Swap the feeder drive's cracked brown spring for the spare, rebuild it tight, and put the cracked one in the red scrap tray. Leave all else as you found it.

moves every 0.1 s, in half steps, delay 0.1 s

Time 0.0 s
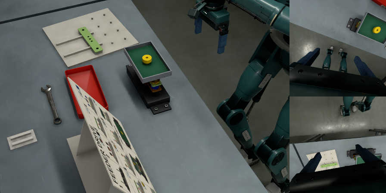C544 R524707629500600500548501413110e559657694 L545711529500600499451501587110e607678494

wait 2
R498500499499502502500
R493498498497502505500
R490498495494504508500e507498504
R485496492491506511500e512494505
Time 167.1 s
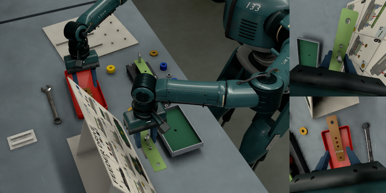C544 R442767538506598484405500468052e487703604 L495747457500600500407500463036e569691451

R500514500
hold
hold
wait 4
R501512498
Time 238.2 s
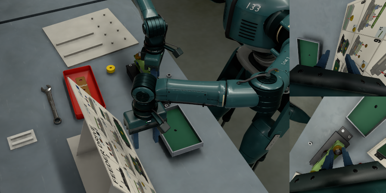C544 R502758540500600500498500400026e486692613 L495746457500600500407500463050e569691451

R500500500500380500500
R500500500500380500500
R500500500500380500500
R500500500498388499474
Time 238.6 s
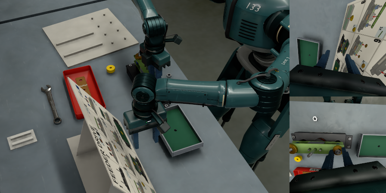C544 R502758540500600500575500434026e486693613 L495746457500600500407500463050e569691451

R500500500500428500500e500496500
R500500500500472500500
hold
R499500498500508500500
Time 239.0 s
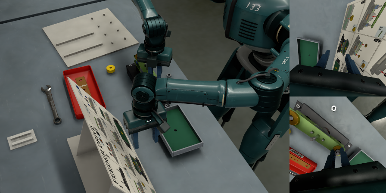C544 R502758540500600500596500472016e486693613 L495746457500600500407500463050e569691451

R499500498500544500500
R499500498500586500500
R499500498500608500500
R500500500500612500500
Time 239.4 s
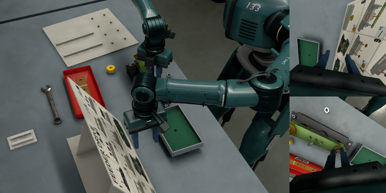C544 R503758540500600500577500436016e486693613 L495746457500600500407500463050e569691451

R500500500502612499500
R498500501502612499500e501490498
R498500501502610501500
R498500501502610501500
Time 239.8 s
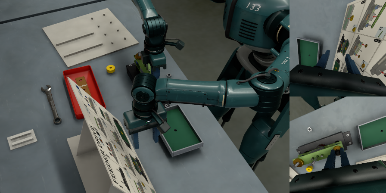C544 R503758540500600499507499400016e486691613 L495746457500600500407500463050e569691451

R498500501502612501500
R498500501502612499500
R499500502502612499500e502486499
R499500502502612499500
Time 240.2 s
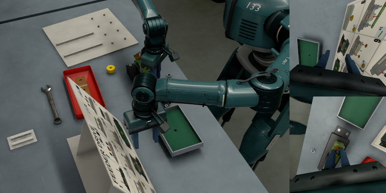C544 R503758540500600499433499426016e486690613 L495746457500600500407500463050e569691451

R499500502502610499500
R499500502504610499500
R501500502504610499500
R501500502502612499500
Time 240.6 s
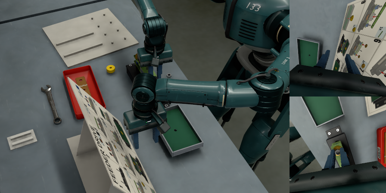C544 R502758540500600500400500497016e487689612 L495747457500600500407500463050e569691451

R501500502502612499500e502488499
R501500504502610499500
R501500504504610499500
R502500501504612499500
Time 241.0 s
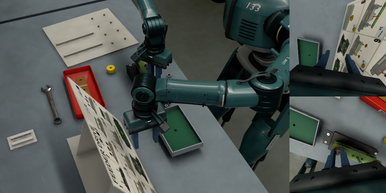C544 R502758540500600499428500570016e487687612 L495747457500600500407500463050e569691451

R502500501502612499500
R502500501502608499500e503484497
R502500501502590499500
R502500501502566499500
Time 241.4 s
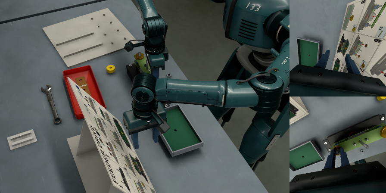C544 R502758540500600500498500600016e487684612 L495746457500600500407500463050e569691451

R502500501502538499500
R502500499500516500500
hold
hold
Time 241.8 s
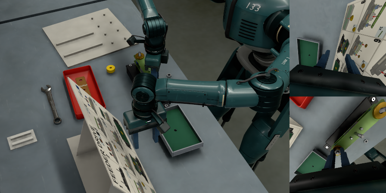C544 R502758540500600500520500598017e488684611 L495746457500600500407500463050e569691451

R502500499499502498514
hold
hold
hold
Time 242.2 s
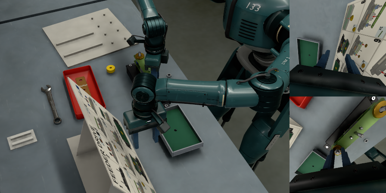C544 R503758540500600500521500598030e487684612 L495746457500600500407500463050e569691451

R498498501
R498484501
R501468504501494502500
R508462519500464500500
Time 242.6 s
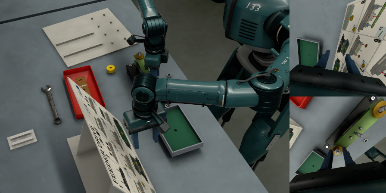C544 R502756540500600500521500598030e488683612 L495747457500600500407500463050e569691451

R515468535500434500500
R521480550500414500500
R526490559498404501500
R528496565500400500500
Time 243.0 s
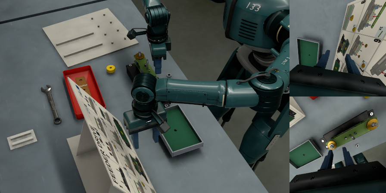C544 R506750548500600500472500596030e488682622 L495746457500600500407500463050e569691451

R529500567500398500500e505504559
R528502565500400500500e508502560
R527504563500400500500
R525510563500400500500
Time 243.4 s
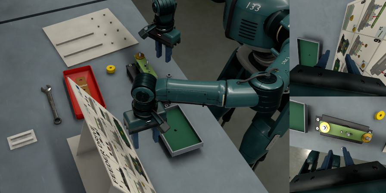C544 R512750562499600500415500553030e489684634 L495746457500600500407500463050e569691451

R524520558499402498500
R516538539501404498500
R508556519502412499500e497524505
R504572505500440500500e493532492
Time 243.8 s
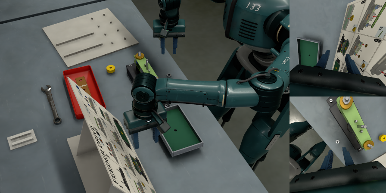C544 R516756572500600500401500485030e490689641 L495746457500600500407500463050e569691451

R502582501500468500500e492542486
R500578500500488500500e492544488
R500564500e495536489
R500544500e496522495
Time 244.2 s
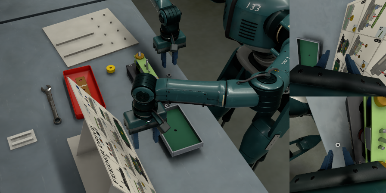C544 R516772572500600500407500463030e489698639 L495747457500600500407500463050e569692451

R500528500e498514494
R500514500e499504496
Re500504500
hold
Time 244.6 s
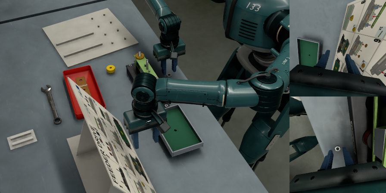C544 R516777573500600500407500464030e488699638 L495746457500600500407500463050e569691451

hold
hold
hold
R500512500
R499524498
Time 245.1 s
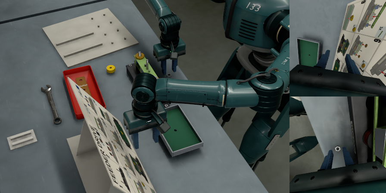C544 R516778573500600500407500464030e488700638 L495746457500600500407500463050e569691451

R500528500
R500520500
R500510500
hold
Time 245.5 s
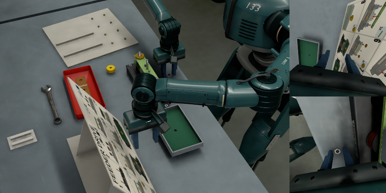C544 R516782572500600500407500464030e488703637 L495746457500600500407500463050e569691451

hold
R500500500500498500469
hold
hold
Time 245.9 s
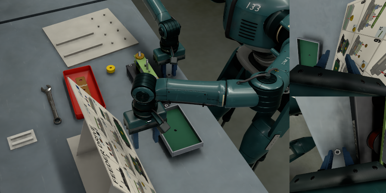C544 R516783572500600500407500463024e488703637 L495746457500600500407500463050e569691451

hold
hold
hold
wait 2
R500478500
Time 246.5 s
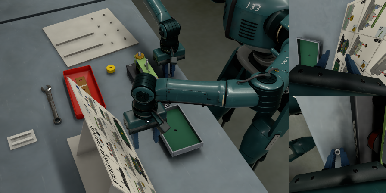C544 R516783572500600500407500463016e488703637 L495746457500600500407500463050e569691451

R500454500500496500500
R500432500500476500500
R500420500500450500500e505448515
R496418499500422500500e507444515
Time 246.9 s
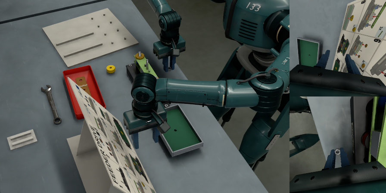C544 R516770572500600500415500447016e489695640 L495746457500600500407500463050e569691451

R490422501500404500500e511452515
R482428501499396498500e513464521
R471432502499394498500e514472525
R455448503500394500500e512484526
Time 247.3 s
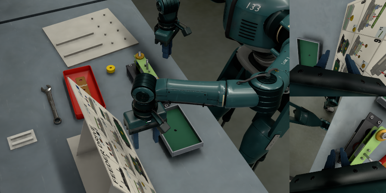C544 R513754573500600500471500404016e492687644 L495746457500600500407500463050e569691451

R439468506500394500500e510500526
R429486507500394500500e508508525
R425498508500394500500e505510517
R429506507500400500500e502512514
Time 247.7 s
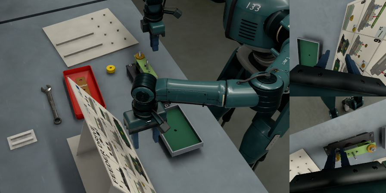C544 R499750574500600500546500411016e493688649 L495746457500600500407500463050e569691451

R435512507498410501500e502510508
R456516505499430502500e501510502
R478518503501452502500
R494512500500476500500
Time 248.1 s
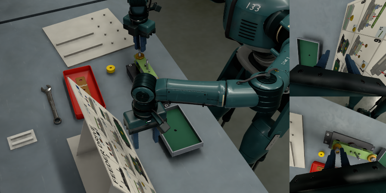C544 R489753575500600500584500446016e493690650 L495747457500600500407500463050e569692451

hold
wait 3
R499500498
R499502498
R499510498
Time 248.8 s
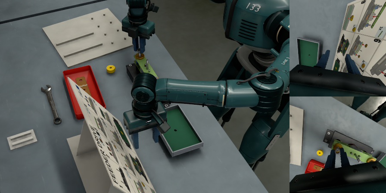C544 R489753575500600500586500448016e493690650 L495746457500600500407500463050e569692451

R500516500
R500518500
R500516500
hold
